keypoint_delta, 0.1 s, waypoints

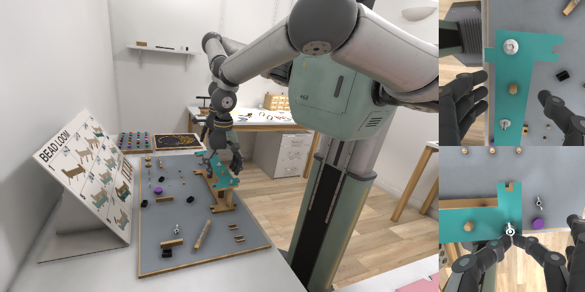R 0 325 807, -2 100 8, -37 -9 93, 0, tips 0 -9 144, 23 78 145, 0 7 146, -23 82 144. L 41 332 627, 8 100 3, -94 9 -33, 67, tips 0 45 145, 23 -40 147, 0 -40 147, -23 -40 147. Camera 456, 3 37 93, 100 -9 0

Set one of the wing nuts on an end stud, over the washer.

R501500500501500495497499503t500509496i500500500m500485493r500500500 L502511499501500505493502502t500498500i500499500m500499500r500499500
